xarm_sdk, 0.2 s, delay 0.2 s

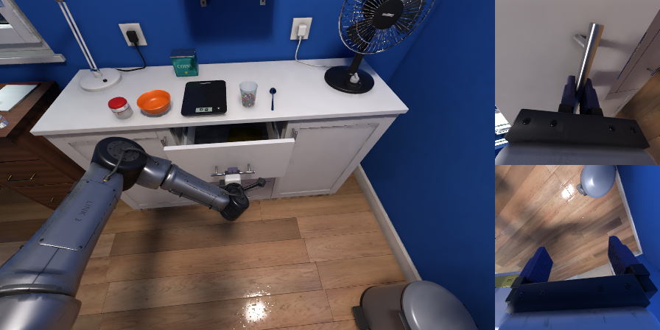R 366 -503 1060, 0 0 -100, 0 -100 0, 94. L 590 219 658, 85 40 -34, -31 -15 -94, 12. Base. Head 20 54. Camera 229 25 1276, 55 20 -81, 35 -94 0
right.set_servo_cartesian([366.0, -503.3, 1060.4, 180.0, -0.1, 0.0])
right.set_gripper_position(850)
left.set_servo_cartesian([590.4, 219.1, 657.9, -109.7, 0.0, -64.6])
left.set_gripper_position(106)
base.move(0.0, 0.0, 0.0)
head.move(20.3, 54.5)

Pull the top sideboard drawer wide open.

right.set_servo_cartesian([365.1, -503.5, 1060.5, 179.9, 0.0, 0.1])
left.set_servo_cartesian([507.9, 179.3, 658.0, -110.0, -0.1, -64.5])
left.set_gripper_position(0)
base.move(-0.1, 0.2, 0.0)
